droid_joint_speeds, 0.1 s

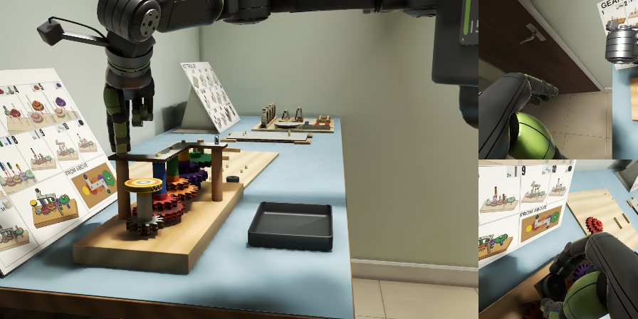R joints 87 31 -98 72 65 -107 134, 563 -298 971, 0 0 -100, -9 -100 0, 32, tips 16 23 125, 24 70 125, 6 71 125, -10 40 66, -21 39 60. L joints 108 5 -63 95 71 -116 81, 425 -45 1273, 0 0 -100, -100 0 0, 96, tips 15 12 123, 21 -106 124, 4 -106 125, -13 -107 122, -28 -104 102. Torso joints 471. Base. Camera 665 493 1108, -35 -91 -20, -93 36 0

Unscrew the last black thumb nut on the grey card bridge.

[-0.10, -0.58, 0.00, -1.51, 0.72, -0.35, 0.95, 0.67, 0.000, 0.000, 0.000, 0.000, 0.000, 0.000, 0.000, 0.000, 0.000, 0.000, 0.000, 0.000, 0.000, 0.000, 0.000, -0.04, 0.01, -0.02, 0.05, -0.02, 0.01, 0.03, 0.00, 0.000, 0.000, 0.000, 0.000, 0.000, 0.000, 0.000, 0.000, 0.000, 0.000, 0.000, 0.000, 0.000, 0.000, 0.000, 0.022, 0.000, 0.000, 0.00]
